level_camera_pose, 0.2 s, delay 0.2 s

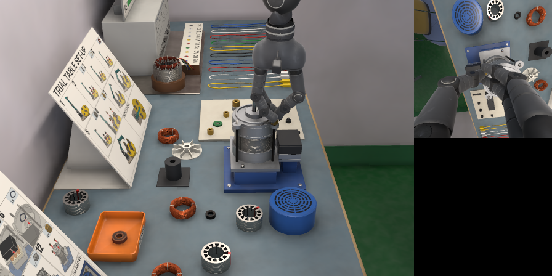R 142 534 963, 1 100 0, -97 1 24, 0, tips 0 -6 175, 15 5 177, -15 5 177. Base. Camera 727, -2 53 85, 100 3 0
R535633491501600500403501524000t500500500i500500500m500500500 B500500500

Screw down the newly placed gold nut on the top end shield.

R535632491500600500400500504000t500502499i500498499m500498499
